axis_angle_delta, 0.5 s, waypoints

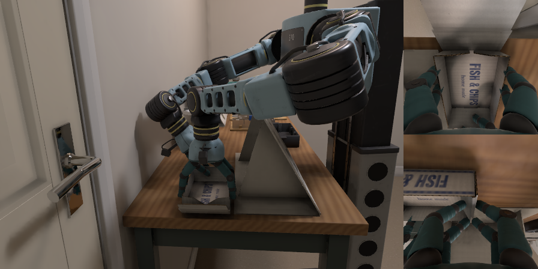R 357 79 48, -60 6 -80, -11 -99 0, 13, tips 19 -15 131, 19 14 131, -19 9 131, -19 -9 131. L 373 207 37, 1 0 -100, 99 -14 1, 108, tips 19 63 130, 19 -61 131, -19 -61 131, -19 63 130. Base. Camera 390 858 359, -1 -96 -27, -100 2 -4

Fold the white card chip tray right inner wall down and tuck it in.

right position: 0.1 -0.2 0.1; rotation: 0.03 0.64 0.77 3.3; gripper: 0.0; thumb: 0.0 2.8 -1.7; index: 0.0 -4.0 -2.9; middle: 0.0 -4.0 -3.2; ring: 0.0 3.9 -3.1
left position: 0.0 0.0 -0.1; rotation: 0.32 0.95 0.02 0.3; gripper: 9.3; thumb: 0.0 -1.9 0.4; index: 0.0 3.0 0.3; middle: 0.0 3.0 0.3; ring: 0.0 -3.0 0.4
base: 0.0 0.0 0.0
